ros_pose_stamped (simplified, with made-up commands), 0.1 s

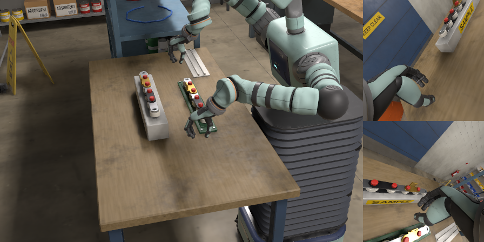R 500 -93 221, 0 0 -100, 70 -72 0, 15, tips 13 26 104, 20 53 105, 5 53 105. L 508 299 132, 0 -1 -100, -94 34 0, 30, tips 13 -18 104, 20 -61 106, 5 -61 105. Base. Camera 771 1465 936, -15 -83 -53, -98 20 -4
right_pose: {position: {x: 0.4996, y: -0.0933, z: 0.2210}, orientation: {x: -0.927, y: -0.375, z: 0.000, w: 0.002}}
right_gripper: {position: 0.0149}
right_thumb: {thumb_x: 0.0127, thumb_y: 0.0257, thumb_z: 0.1043}
right_index: {index_x: 0.0198, index_y: 0.0531, index_z: 0.1052}
right_middle: {middle_x: 0.0053, middle_y: 0.0533, middle_z: 0.1049}
left_pose: {position: {x: 0.5076, y: 0.2993, z: 0.1322}, orientation: {x: 0.573, y: -0.819, z: 0.003, w: 0.001}}
left_gripper: {position: 0.0299}
left_thumb: {thumb_x: 0.0130, thumb_y: -0.0181, thumb_z: 0.1045}
left_index: {index_x: 0.0204, index_y: -0.0605, index_z: 0.1056}
left_middle: {middle_x: 0.0050, middle_y: -0.0608, middle_z: 0.1050}
base: {forward: 0.0000, left: 0.0000, turn_left: 0.000}

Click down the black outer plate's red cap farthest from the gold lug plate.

right_pose: {position: {x: 0.5048, y: -0.1002, z: 0.2217}, orientation: {x: -0.927, y: -0.375, z: 0.000, w: -0.001}}
right_gripper: {position: 0.0361}
right_thumb: {thumb_x: 0.0127, thumb_y: 0.0130, thumb_z: 0.1043}
right_index: {index_x: 0.0199, index_y: 0.0653, index_z: 0.1052}
right_middle: {middle_x: 0.0052, middle_y: 0.0656, middle_z: 0.1049}
left_pose: {position: {x: 0.5077, y: 0.2994, z: 0.1318}, orientation: {x: 0.573, y: -0.819, z: 0.002, w: 0.001}}
left_thumb: {thumb_x: 0.0131, thumb_y: -0.0180, thumb_z: 0.1045}
left_middle: {middle_x: 0.0050, middle_y: -0.0603, middle_z: 0.1050}
